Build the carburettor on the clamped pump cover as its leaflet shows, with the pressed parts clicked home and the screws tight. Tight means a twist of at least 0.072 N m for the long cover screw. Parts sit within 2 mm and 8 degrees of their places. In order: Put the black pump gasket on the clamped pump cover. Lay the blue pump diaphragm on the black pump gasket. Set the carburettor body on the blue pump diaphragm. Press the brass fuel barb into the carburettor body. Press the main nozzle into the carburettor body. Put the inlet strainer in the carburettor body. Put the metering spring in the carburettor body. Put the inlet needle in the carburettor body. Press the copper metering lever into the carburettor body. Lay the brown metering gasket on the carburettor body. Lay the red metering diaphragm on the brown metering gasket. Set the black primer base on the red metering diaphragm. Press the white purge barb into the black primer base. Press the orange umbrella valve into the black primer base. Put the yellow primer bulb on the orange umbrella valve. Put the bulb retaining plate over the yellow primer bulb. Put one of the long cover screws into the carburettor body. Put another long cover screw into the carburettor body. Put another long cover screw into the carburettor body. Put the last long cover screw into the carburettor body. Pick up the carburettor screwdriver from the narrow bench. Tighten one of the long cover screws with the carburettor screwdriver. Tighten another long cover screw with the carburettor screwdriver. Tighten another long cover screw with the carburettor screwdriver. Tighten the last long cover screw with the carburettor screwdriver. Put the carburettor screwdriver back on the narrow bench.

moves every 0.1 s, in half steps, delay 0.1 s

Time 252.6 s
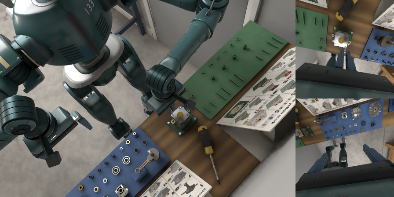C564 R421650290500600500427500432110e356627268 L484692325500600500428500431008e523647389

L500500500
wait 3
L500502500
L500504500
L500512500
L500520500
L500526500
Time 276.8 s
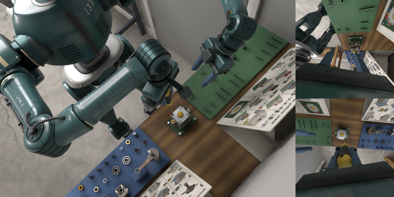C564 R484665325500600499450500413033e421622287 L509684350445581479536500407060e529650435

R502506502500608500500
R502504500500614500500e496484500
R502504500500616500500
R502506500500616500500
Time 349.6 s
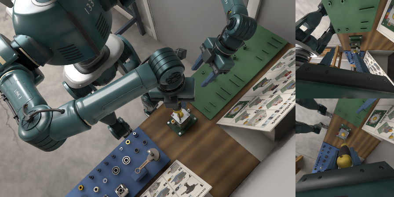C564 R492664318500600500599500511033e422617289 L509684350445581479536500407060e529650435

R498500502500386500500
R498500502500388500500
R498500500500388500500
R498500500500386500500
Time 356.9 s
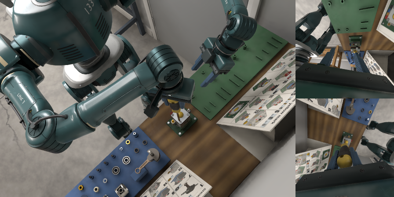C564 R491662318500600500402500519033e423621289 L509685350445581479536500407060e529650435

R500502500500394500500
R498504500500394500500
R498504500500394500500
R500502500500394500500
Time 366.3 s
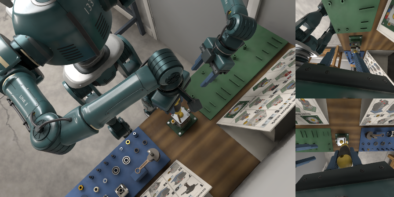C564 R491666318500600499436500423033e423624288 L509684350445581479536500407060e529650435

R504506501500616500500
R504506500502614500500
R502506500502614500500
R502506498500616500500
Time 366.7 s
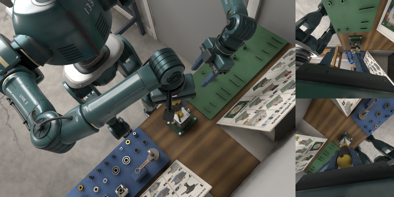C564 R491666318500600499400500505033e424624289 L509685350445581479536500407060e529650435

R502506498500616500500
R501506496500616500500
R501504496500616500500
R501504496500614500500
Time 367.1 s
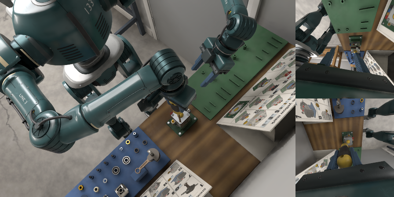C564 R492666318500600500428500569033e424623289 L509685350445581479536500407060e529650435

R500504496500614500500
R500504496500616500500
R500504496498616500500
R500504498498616500500
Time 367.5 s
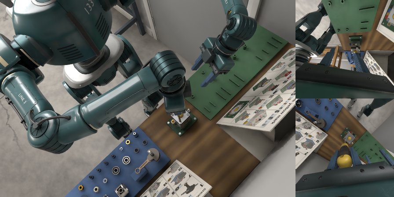C564 R492666317500600501512499599033e423622289 L509684350445581479536500407060e529650435

R498504498498614500500
R498504498500614500500
R498504498500616500500e502502500
R498504500500616500500
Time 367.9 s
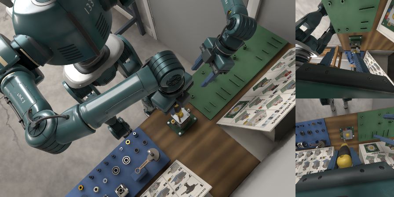C564 R492666317500600500574499568033e423621288 L509684350445581479536500407060e529650435

R498504500500616500500
R498504500500616500500
R498504502500616502500
R498504502500608502500
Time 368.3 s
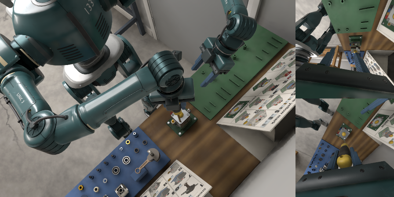C564 R491666317501600500600499492033e422620288 L509684350445581479536500407060e529650435

R498504502500568500500
R498504500500528500500
hold
hold
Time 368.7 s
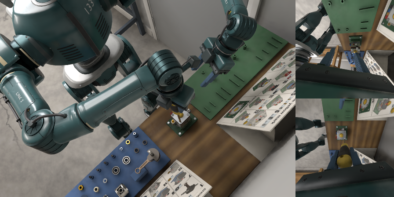C564 R491666317501600499583499444033e422619288 L509684350445581479536500407060e529650435

R500500500
R500496500500494502500
R502494498500456502500
R502494498500414502500
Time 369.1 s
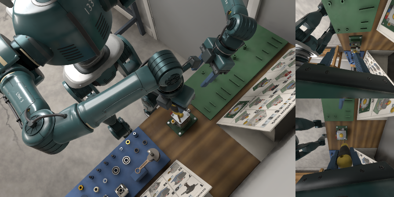C564 R491665317500600500586500448033e422619288 L509685350445581479536500407060e529650435

R502498498500392500500
R502500500500388500500
R502500500500386500500
R502500502502386500500
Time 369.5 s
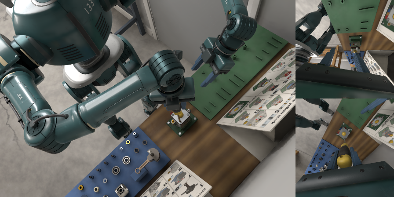C564 R491665317500600500598500522033e423620289 L509685350445581479536500407060e529650435

R502500502502386500500
R502500502500386500500
R502500502500386500500
R502498502500388500500
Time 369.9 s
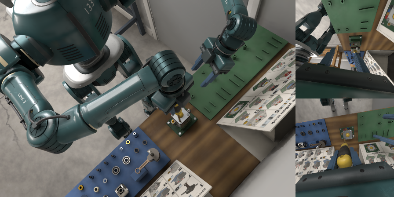C564 R492665317500600500550500587033e423622289 L509685350445581479536500407060e529650435

R500498502500388500500
R500500502500386500500
R500500502500386500500
R500500502500388500500
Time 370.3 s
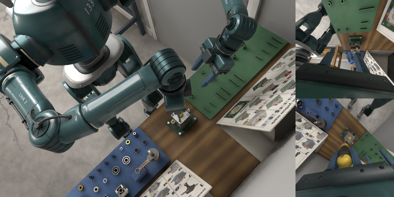C564 R492665318499600500481500598033e424622289 L509685350445581479536500407060e529650435

R498498500502388500500
R498498500502386500500
R498498500500386500500
R498500502500388500500
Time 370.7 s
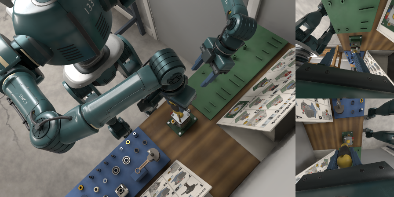C564 R492665318500600500410500544033e424623289 L509685350445581479536500407060e529650435

R498500502500388500500
R498500500500386500500
R498500498500386500500
R498500498500386500500
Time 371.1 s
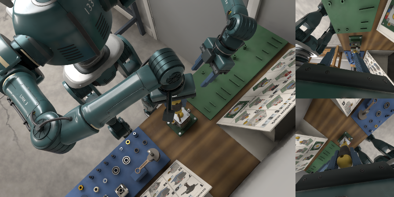C564 R491665318500600500403500475033e424624289 L509685350445581479536500407060e529650435

R498500500500388500500
R496500500500396500500
R498504498500432500500
R500508498500480500500
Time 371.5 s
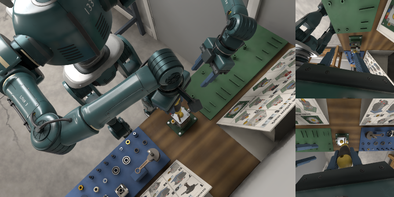C564 R491665318500600500457500410033e423625288 L509685350445581479536500407060e529650435

R502508500500540500500
R502506502498586500500
R502504502498610500500
R502502502500614500500
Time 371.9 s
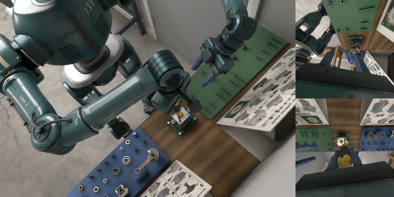C564 R491666318500600499428500430033e423625288 L509684350445581479536500407060e529650435

R502502500500614500500
R502502500500614500500
R504502500500614500500
R504504500500614500500
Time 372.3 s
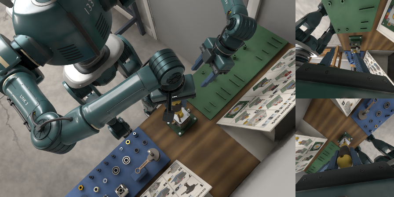C564 R491666318500600500400500496033e424624289 L509685350445581479536500407060e529650435

R502504500500612500500
R500504500500612498500
R500504498500614498500
R502504498500614500500
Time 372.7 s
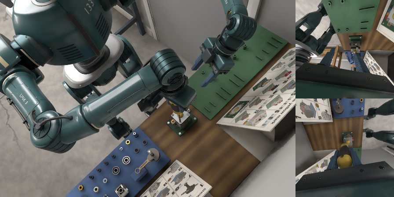C564 R492666318500600500429500570033e424623289 L509685350445581479536500407060e529650435

R502504498500612500500
R500504498500612500500
R500504498500612500500
R500504498500614500500
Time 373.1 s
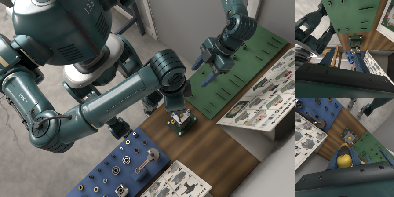C564 R492666318500600500502500600033e423622289 L509685350445581479536500407060e529650435

R500504498500614500500
R498502498500612500500
R498502498500612500500
R498502500500614500500e502502500
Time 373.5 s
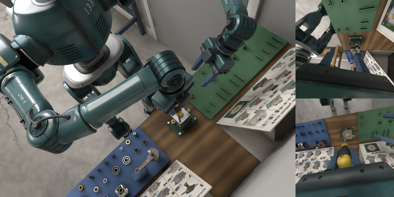C564 R492666317500600500574500567033e423621289 L509685350445581479536500407060e529650435

R500502500500614500500
R498502500500612500500
R498502500500612500500
R498502502500606500500
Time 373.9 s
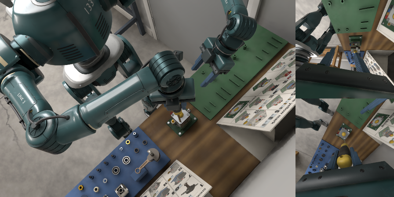C564 R491666317500600500598500481033e422621288 L509685350445581479536500407060e529650435

R498502500500568500500
R500502500500526500500
R500502500
hold
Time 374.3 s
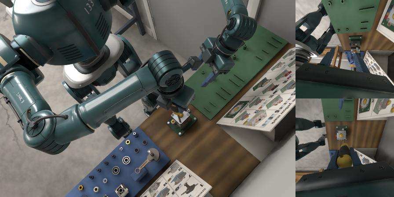C564 R491666317500600500583500444033e422620288 L509685350445581479536500407060e528650435

R500500500
R500498500
R500494500500492500500
R502494500500454500500
R502496500500414500500
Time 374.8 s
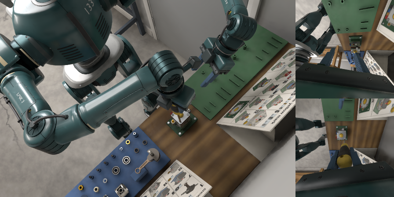C564 R491666317500600500584500445033e422620288 L509685350445581479536500407060e529650435

R502500500500392500500
R502500500500388500500
R502500500500386500500
R502500500500386500500
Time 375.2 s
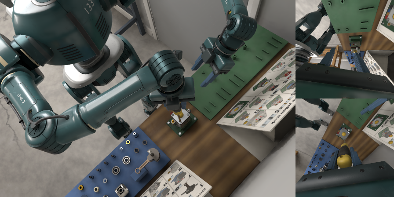C564 R491665317500600500599500512033e423621288 L509685350445581479536500407060e529650435

R502500500500386500500
R502500502500388500500
R502500502500388500500
R502500504500386500500
